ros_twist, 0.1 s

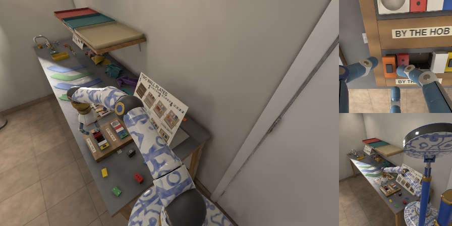R 686 92 81, 4 1 -100, -84 54 -3, 45, tips 0 -41 147, 8 7 147, -35 20 147. Base. Head -39 45. Camera 4 100 743, 55 -44 -70, -63 -78 0

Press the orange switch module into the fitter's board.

twist: {linear: {x: 0.007, y: 0.000, z: 0.014}, angular: {x: -0.03, y: 0.02, z: 0.71}}
gripper: {position: 0.045}
thumb: {thumb_x: 0.000, thumb_y: 0.000, thumb_z: 0.000}
index: {index_x: 0.000, index_y: 0.000, index_z: 0.000}
middle: {middle_x: 0.000, middle_y: 0.000, middle_z: 0.000}
cmd_vel: {linear: {x: 0.000, y: 0.000}, angular: {z: 0.00}}
head: {pan: 0.00, tilt: 0.00}
